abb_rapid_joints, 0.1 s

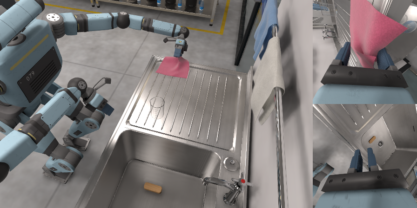R joints 99 39 -94 122 -120 78 23, 557 -119 1035, 60 11 -79, 74 -45 50, 17. L joints 74 47 -76 43 141 -90 -8, 735 487 916, 2 -86 -50, -1 50 -86, 70. Torso joints 216. Camera 944 -663 1831, -19 62 -76, 96 29 0
T_ROB_R: MoveAbsJ [99.2,38.8,-93.9,122.5,-119.9,77.8,22.9], vmax, fine, tool0;
T_ROB_R: g_MoveTo 17.0;
T_ROB_L: MoveAbsJ [74.0,47.4,-76.5,42.9,140.9,-90.1,-8.1], vmax, fine, tool0;
T_ROB_L: g_MoveTo 69.5;
Set_torso [216.1];

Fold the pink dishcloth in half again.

T_ROB_L: MoveAbsJ [74.1,47.4,-75.3,42.0,142.1,-91.7,-7.9], vmax, fine, tool0;
T_ROB_L: g_MoveTo 62.5;
